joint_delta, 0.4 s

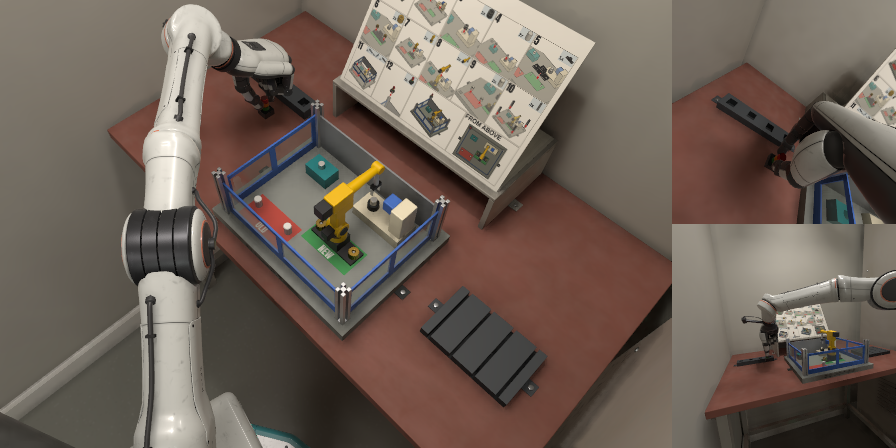R joints -62 52 44 -54 74 41, 525 683 82, 2 0 -100, 98 19 2, 0, tips 21 50 176, 23 81 178, 9 62 96, -14 58 85, -30 58 77. Torso joints 425. Base. Camera 200 -142 956, 28 45 -85, 85 -52 0

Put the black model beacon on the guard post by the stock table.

R553384568530514411499t501511497i501489497m500501493r499501495l500501496 B500500500
